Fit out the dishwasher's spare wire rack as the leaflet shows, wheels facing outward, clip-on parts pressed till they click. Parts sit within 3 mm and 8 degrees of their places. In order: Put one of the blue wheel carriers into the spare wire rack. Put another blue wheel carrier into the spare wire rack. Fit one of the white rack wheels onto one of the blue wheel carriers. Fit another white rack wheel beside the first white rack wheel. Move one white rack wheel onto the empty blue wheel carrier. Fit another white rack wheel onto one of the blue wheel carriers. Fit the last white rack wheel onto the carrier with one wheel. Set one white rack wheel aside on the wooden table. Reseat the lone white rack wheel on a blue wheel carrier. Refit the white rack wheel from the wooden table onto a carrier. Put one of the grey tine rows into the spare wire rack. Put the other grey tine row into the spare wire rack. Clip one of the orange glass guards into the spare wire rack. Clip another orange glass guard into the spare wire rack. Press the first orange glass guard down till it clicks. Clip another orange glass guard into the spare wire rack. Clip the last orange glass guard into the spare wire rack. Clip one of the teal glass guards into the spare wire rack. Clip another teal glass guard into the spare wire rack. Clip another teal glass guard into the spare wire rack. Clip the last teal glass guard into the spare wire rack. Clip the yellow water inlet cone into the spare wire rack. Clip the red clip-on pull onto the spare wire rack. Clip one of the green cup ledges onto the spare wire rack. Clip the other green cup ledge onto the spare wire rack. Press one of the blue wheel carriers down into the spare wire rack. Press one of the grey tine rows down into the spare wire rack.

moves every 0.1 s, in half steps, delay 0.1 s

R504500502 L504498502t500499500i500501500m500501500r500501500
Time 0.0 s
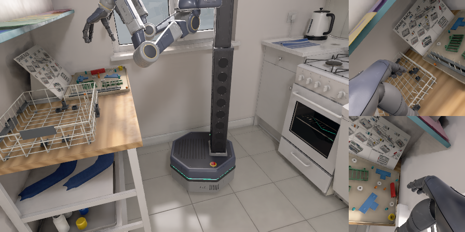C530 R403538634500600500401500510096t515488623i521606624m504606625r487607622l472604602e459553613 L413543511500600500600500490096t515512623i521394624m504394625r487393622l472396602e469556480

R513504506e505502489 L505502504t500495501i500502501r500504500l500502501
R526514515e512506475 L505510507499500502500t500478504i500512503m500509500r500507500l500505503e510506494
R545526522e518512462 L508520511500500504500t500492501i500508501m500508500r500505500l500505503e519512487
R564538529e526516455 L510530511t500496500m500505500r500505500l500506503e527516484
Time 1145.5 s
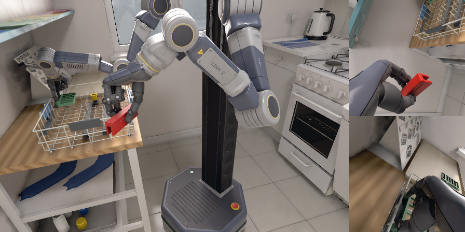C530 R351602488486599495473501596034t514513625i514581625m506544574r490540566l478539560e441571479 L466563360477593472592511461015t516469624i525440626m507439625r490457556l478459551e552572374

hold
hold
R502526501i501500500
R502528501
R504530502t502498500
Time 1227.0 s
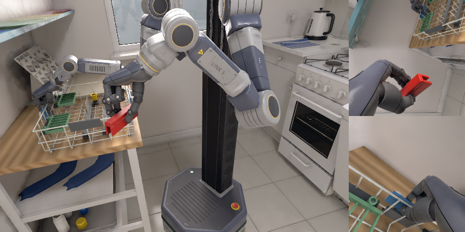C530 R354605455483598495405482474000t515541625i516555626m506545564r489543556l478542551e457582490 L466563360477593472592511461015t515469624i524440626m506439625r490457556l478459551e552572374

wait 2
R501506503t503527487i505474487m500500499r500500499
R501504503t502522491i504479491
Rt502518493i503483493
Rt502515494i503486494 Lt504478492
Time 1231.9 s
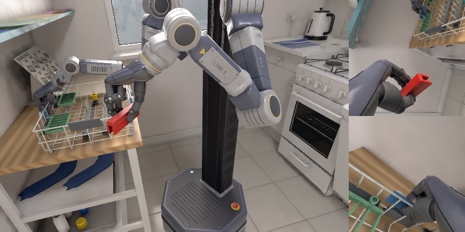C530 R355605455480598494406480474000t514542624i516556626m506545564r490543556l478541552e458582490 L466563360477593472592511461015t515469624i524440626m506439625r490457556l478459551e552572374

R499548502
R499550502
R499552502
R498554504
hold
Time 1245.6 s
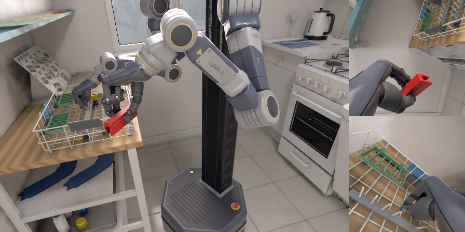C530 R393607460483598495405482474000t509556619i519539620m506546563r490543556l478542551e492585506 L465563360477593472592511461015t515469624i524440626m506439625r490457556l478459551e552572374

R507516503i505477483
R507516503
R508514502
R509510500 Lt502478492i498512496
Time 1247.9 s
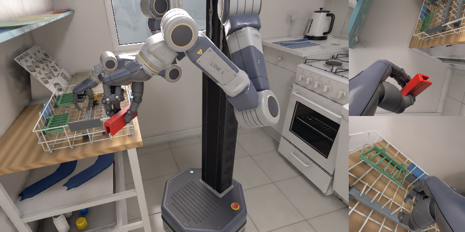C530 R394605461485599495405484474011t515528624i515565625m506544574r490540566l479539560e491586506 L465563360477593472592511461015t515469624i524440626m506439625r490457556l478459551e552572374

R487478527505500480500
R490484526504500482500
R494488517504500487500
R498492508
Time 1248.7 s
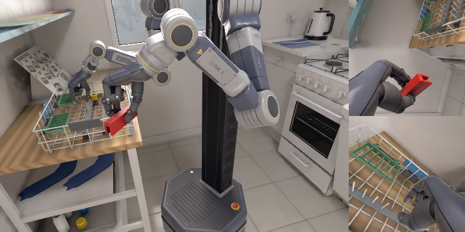C530 R392600467500600500404500473011t515528624i515565625m506544574r490540566l479539560e480586499 L465563360477593472592511461015t515469624i524440626m506439625r490457556l478459551e552572374

Rt500496501i500507502m500500504r500500501
Rt499484503i501517503m499504522r500498513l501498505
Rt500470501i500531501m497527543r499507537l501500526
Rt500466498i504531498m497551544r497544553l497525546
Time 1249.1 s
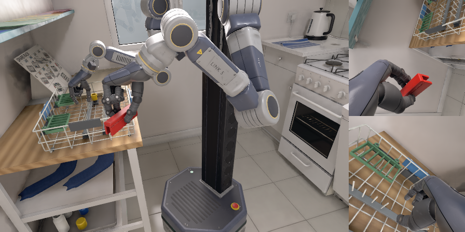C530 R392600467500600500404500473028t514518627i515577628m506545590r490538575l479538563e480586499 L465563360477593472592511461015t515469624i524440626m506439625r490457556l478459551e552572374

Rt501475496i506522496m499551526r498562540l491559538 Lt504479492i498513495m499509496
Rm501533508r499551516l492562515
Rm501518500l496536497
Rr500513498l501513494
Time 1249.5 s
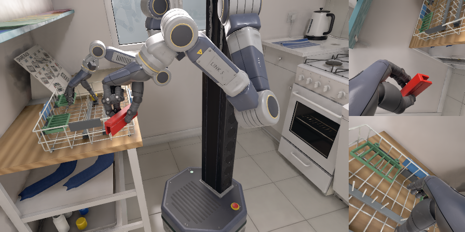C530 R392600467500600500404500473096t515488623i521604625m504600626r488597623l471596607e480586499 L465563360477593472592511461015t516469624i524440626m506439625r490457556l478459551e552572374

R502500501t500504501i500496501m500498499r500500499l501498501
R502506505t500510501m500492499r500498499
R502514510t500513501i500492500m500489500r500493499l500494503
R502524514t500513500i500494499m500488500r500489500l500489503
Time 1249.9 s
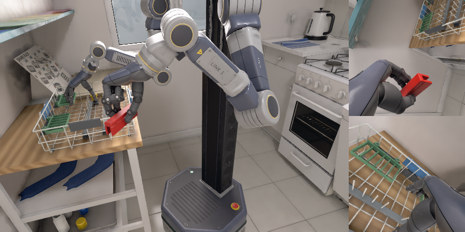C530 R392601467500600500404500473088t515495624i521597627m504599625r488599622l472597606e480586499 L465563360477593472592511461015t516469624i524440626m506439625r490457556l478459551e552572374

R502530514t500512500i500494498m500488500r500488500l500489503
R500534513t500513500i500492499m500488500r500488500l500492501
R497536510t500513500i500489500m500488500r500488500l500495500
R499538506i500487500m500490500r500489500l500496500
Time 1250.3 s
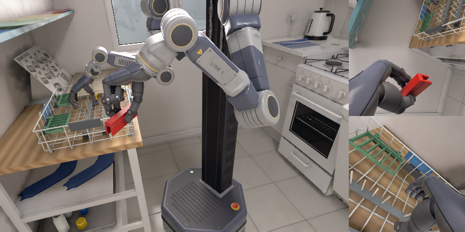C530 R392608470500600500404500473060t515511624i521588625m504584625r488585622l472584609e484586501 L465563360477593472592511461015t516469624i524440626m506439625r490457556l478459551e552572374

R502538505t500503500i500488500m500495500r500495500l500495500
R503538504t500502500i500495500m500495500r500495500l500495500
R504538502t500502500i500495500m500496500r500495500l500495500
R503530499t500503500l500496500
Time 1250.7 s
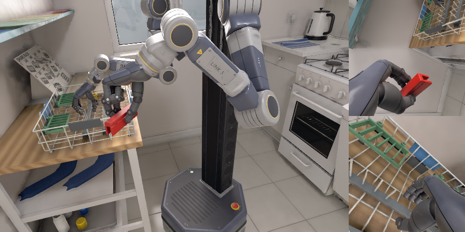C530 R392616471500600500404500473043t515517624i521575625m504575625r488576622l472578609e487586502 L465563360477593472592511461015t516469624i524440626m506439625r490457556l478459551e552572374

R502520501t499500500i500499500m499500500
R502510501t500504500i500498500m500498500
Rt500502500i500499500m500499500
Rt500504500i500498500
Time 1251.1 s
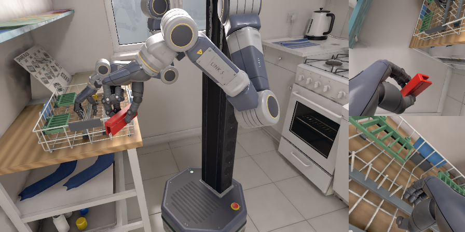C530 R392620470500600500404500473037t515520624i521572625m504572625r488573622l472575609e488586503 L465563360477593472592511461015t516469624i524440626m506439625r490457556l478459551e552572374

Rt500501500i500501500
Ri500501500 Lt502478493
hold
R499500502t500504500i500496500m500496500r500496500l500496500
R496500505i500495500m500495500r500495500l500495500
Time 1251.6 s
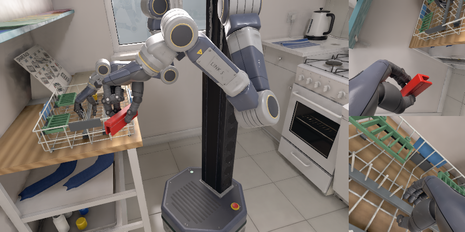C530 R392620470500600500404500473035t515522624i521573625m504572625r488572622l472575609e488586503 L465563360477593472592511461015t515469624i524441626m506439625r490457556l478459551e552572374

R495500506t500501500i500499500m500499500
Rt500505499i500498499m500499499
Rt500501500i500498500m500499500
Rt500503500m500498500r499495500l500495500
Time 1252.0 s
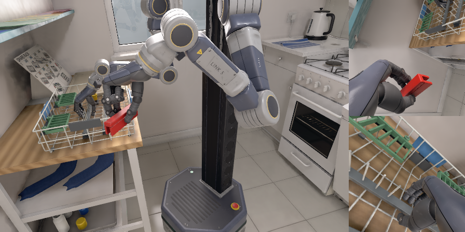C530 R391620471500600500404500473027t515527624i521569625m504569625r488568622l472570609e488586503 L465563360477593472592511461015t515469624i524441626m506439625r490457556l478459551e552572374

Rm500498500r499497500l500496500
Rt500504500i500495500m500495500r500495500l500495500
Rt500504500r500495500l500495500
Rt500504500i500495500m500496500
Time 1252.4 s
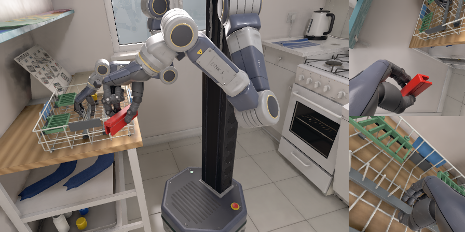C530 R391620471500600500404500473020t515529624i521565625m504565625r487563622l472565609e488586503 L465563360477593472592511461015t515469624i524441626m506439625r490457556l478459551e552572374

Rt500504500i500495500m500495500
Rt500502500i500499500m500500499l501497500
Rt500505498i500499499m500500499
hold
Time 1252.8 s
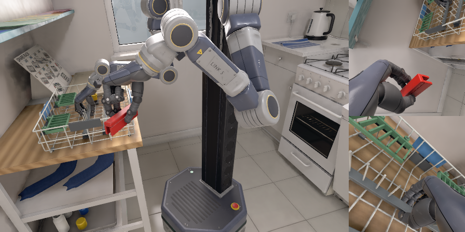C530 R391620471500600500404500473016t515531625i521561626m504562625r487561622l472561609e488586503 L465563360477593472592511461015t515469624i524441626m506439625r490457556l478459551e552572374

Rt500507498i500496499m500497500l500497500
Rr501498499
Rm500498500
hold
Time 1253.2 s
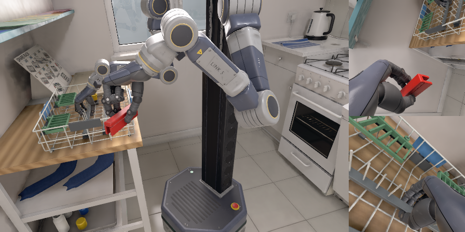C530 R391620471500600500404500473014t515531624i521561625m504561625r488560622l473557609e488586503 L465563360477593472592511461015t515469624i524441626m506439625r490457556l478459551e552572374

hold
R499500502r500499500
R499502502500498500500
hold
R500502500
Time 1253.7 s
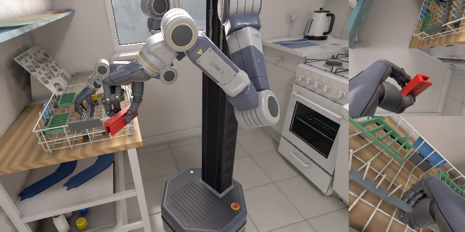C530 R391620471500600500404500472014t515531624i521561625m504561625r488560622l473557609e488586503 L465563360477593472592511461015t515469624i524441626m506439625r490457556l478459551e552572374

hold
R500502500
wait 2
R499504502496500498500
R499506502494500499500
R499506502
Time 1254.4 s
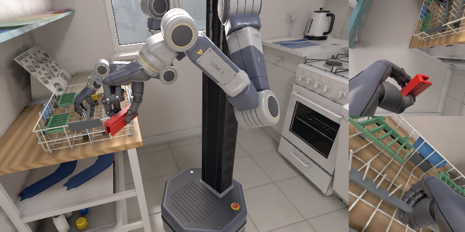C530 R391621471501600499404500472014t515531624i521561625m504561625r488560622l473557609e487586502 L465563360477593472592511461015t515469624i524441626m506439625r490457556l478459551e552572374

R502502501
hold
hold
Rt501506499i500498499m500498499r500498499
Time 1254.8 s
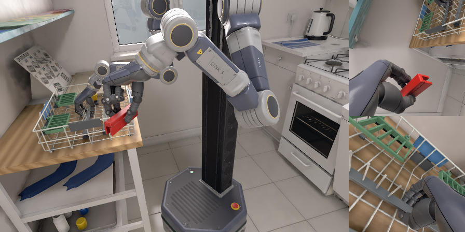C530 R391622471500600497404500472014t515531624i521561625m504561625r488561622l473557609e488586503 L465563360477593472592511461015t515469624i524441626m506439625r490457556l478459551e552572374

hold
hold
R503498499 Lt504478492i497513495m500508496
hold
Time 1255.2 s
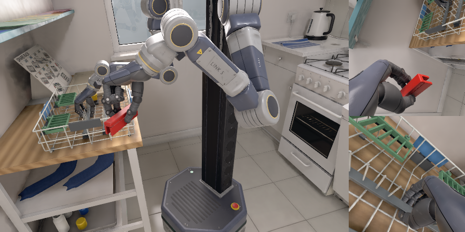C530 R391622471500600497404500472014t515531625i521561625m504561625r488560622l473557609e488586503 L465563360477593472592511461015t515469624i524441626m506439625r490457556l478459551e552572374

hold
Rt501505499i500498500r500499500
Rt500502500i500499500m500499500r500499500
Rt500499500i500501500m500501500r500501500l500501500
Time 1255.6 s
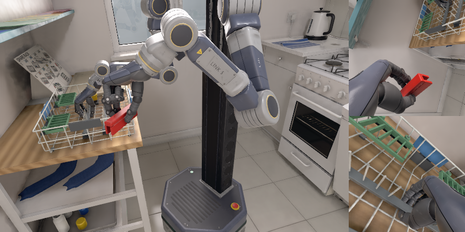C530 R391622471500600498404500472015t515531625i521561625m504561625r487560622l473557609e488586503 L465563360477593472592511461015t516469624i524440626m506439625r490457556l478459551e552572374

Rt500498500i500502500m500502500r500502500l500503500
Rt500497500i500504500m500504500r500504500l500504500
Rt500496500i500504500m500505500r500505500l500505500
Rr500506500l500508500
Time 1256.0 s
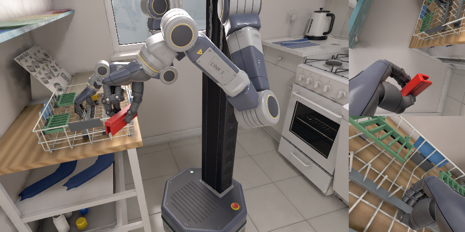C530 R391622470500600497404500472020t515528625i521564625m504564625r487563622l473560609e488586503 L465563360477593472592511461015t516469624i524440626m506439625r490457556l478459551e552572374

Ri500502500r500504500l500508500
Rl500506500
Rt500500499i500501500m500501500
R501500503
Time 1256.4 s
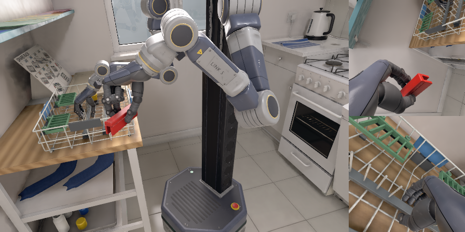C530 R391622470500600497404500472026t515526625i521567625m504567625r487568622l472569609e488586503 L465563360477593472592511461015t516469624i524440626m506439625r490457556l478459551e552572374

R501496507502502501500t500501500
R501494512504502500500
R503496508
R502498505502500501500
hold
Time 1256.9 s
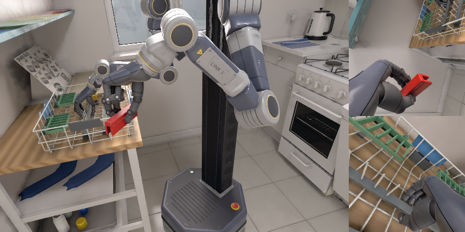C530 R391621472500600499404500473025t515527624i521567625m504567625r487568622l472569609e488586503 L465563360477593472592511461015t516469624i524440626m506439625r490457556l478459551e552572374

Lt502478492m500507497
hold
hold
Rt500505500i500496500m500496500r500494500l500495500
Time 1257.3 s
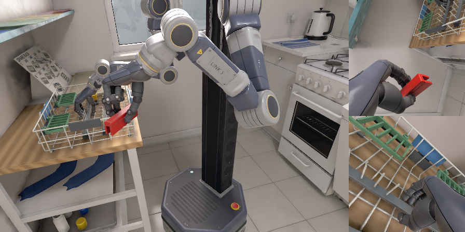C530 R391621472500600500404500473025t515527625i521567625m504567625r487568622l472569609e488586503 L465563360477593472592511461015t515469624i524440626m507439625r490457556l478459551e552572374

hold
Rt500505500i500496500m500496500r500494500l500495500
Rt500505500i500495500m500496500r500496500l500496500
Rm500496500
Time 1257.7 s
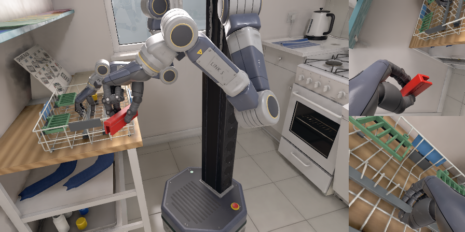C530 R391621472500600500404500473017t515531625i521563625m504564625r487563622l472565609e488586503 L465563360477593472592511461015t515469624i524440626m507439625r490457556l478459551e552572374

Rt500503499i500499500m500501500r500498499l500497500
R502500501t501508497i500498498m500500499r500497499
Rt501510497i499497498
Ri499496498m500498499l500498500
hold
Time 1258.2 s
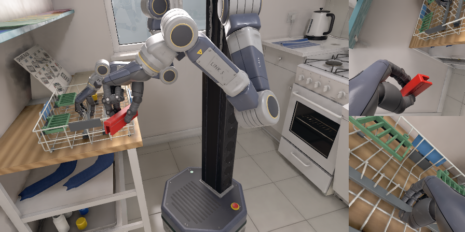C530 R391621472500600500404500473014t515533624i521562625m504563625r487561622l472560609e488586503 L465563360477593472592511461015t515469624i524440626m507439625r490457556l478459551e552572374

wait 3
Lt504478492
hold
hold
Rt502518494i500491498m500496499r501496498
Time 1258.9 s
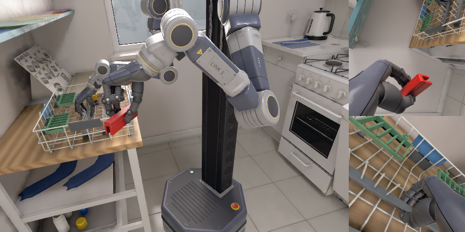C530 R391621472500600500404500473014t515533624i521562625m504562625r487561622l472559609e488586503 L465563360477593472592511461015t515469624i524440626m507439625r490457556l478459551e552572374

R501502503t503530487i500485495m501492497r501494498
R501504503t505537481i499480492m501490496r501493498
R502508501t505536482r501494498
R502512501t504535483i499481493
R501518503t504534483i501482493
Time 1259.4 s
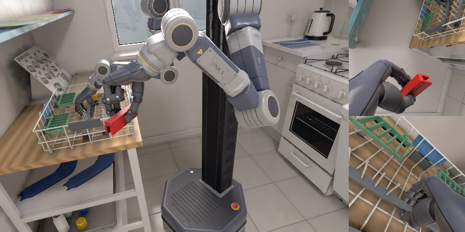C530 R391621472500600500404500473012t515534624i520561625m504561624r487561622l472559609e488586503 L465563360477593472592511461015t516469624i524440626m507439625r490457556l478459551e552572374

R501522503t504533485i501483494m500492497
R501526503t504531486i500485494r500495498
Rt504529487m500493498r500496499
Rt503528488i499486495m500494498
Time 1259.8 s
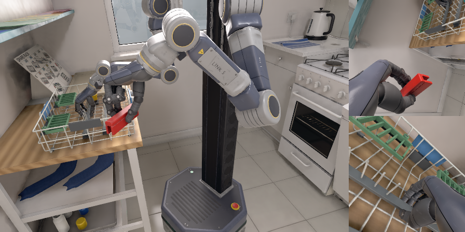C530 R391622472498600500404498473012t515534624i522560625m504561624r488561621l472559609e488586503 L466563360477593472592511461015t516469624i524440626m507439625r490457556l478459551e552572374

R503526504i499487495
hold
Rt504529487i499486495
R503526504t504530487
R503528504t504531486i499485495m500493498
R504532502t504533485i498484494
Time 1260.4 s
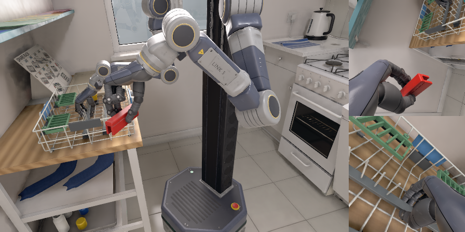C530 R391622472498600500404498473012t515533624i522560624m504561624r487561622l472559609e488586503 L466563360477593472592511461015t516469624i524440626m507439625r490457556l478459551e552572374

Rr501495498
R503530504m501493497
R503528504r500496499
Rt505532486i500485494
hold
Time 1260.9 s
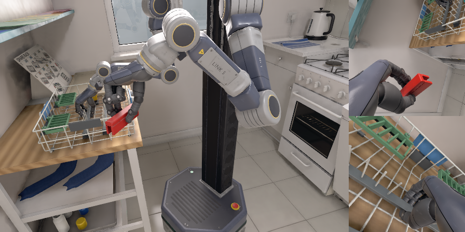C530 R391623472498600500404498473012t514533624i520560624m504561624r487561622l472559609e488586503 L466563360477593472592511461015t516469624i524440626m507439625r490457556l478459551e552572374

hold
R503520504t505533485i500484495r501495498
R503512504
R501504503t505534484i500483494
R503498504t503526489i500487495m500494498r500497499
R503496504t501509497i500496498m500498499r500499500
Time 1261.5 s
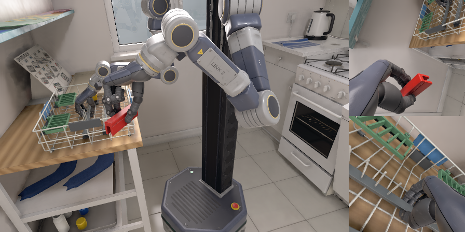C530 R391622472500600500404499473012t515533624i520560625m504561624r488561622l472559609e488586503 L465563360477593472592511461015t516469624i524440626m507439625r490457556l478459551e552572374

R501494503t500499500i500501500m500501500r500501500l500501500
R502492501t500498500i499502500m500502500r500502500l500503500
R502490501t500497500i499503500m500503500r500503500l500504500
Rt500497500i500504500m500504500r500504500l500505500
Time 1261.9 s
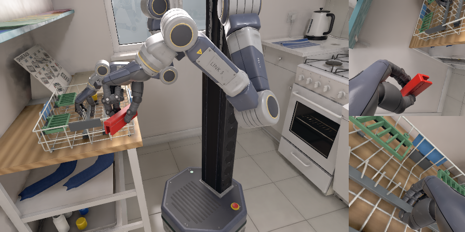C530 R391621472500600500404500473016t514531624i520562625m504563625r487562622l472560609e488586503 L465563360477593472592511461015t516469624i524440626m507439625r490457556l478459551e552572374

Rt500493500i501506500m500506500r500507500l500509500
Rt500495500m500504500l500509500
hold
R503498499
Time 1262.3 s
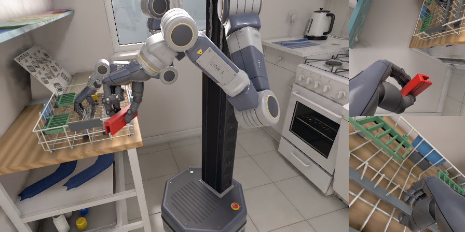C530 R391621472500600500404500473028t514525624i521568625m504568625r487569622l472569609e488586503 L465563360477593472592511461015t516469624i524440626m507439625r490457556l478459551e552572374

R504496491t501499500
R507494481
R510492469l501500500
R513492460
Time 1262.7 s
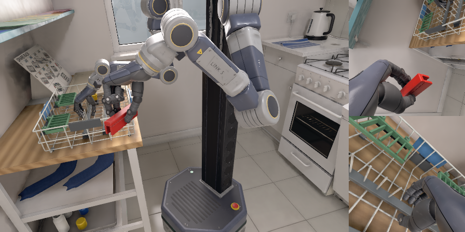C530 R391620470500600500404500473029t515524624i521569625m504569625r487570622l472572609e488586503 L465563360477593472592511461015t516469624i524440626m507439625r490457556l478459551e552572374

R514494453
R513498455
R515500456
R515500454
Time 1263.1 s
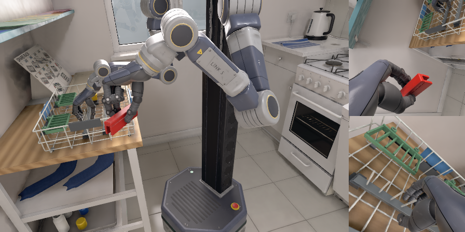C530 R394619460500600500404500473029t515524624i521569625m504569625r487570622l473572609e486586503 L465563360477593472592511461015t516469624i524440626m507439625r490457556l478459551e552572374

R515500454
R515502456
R512506466
R509510478
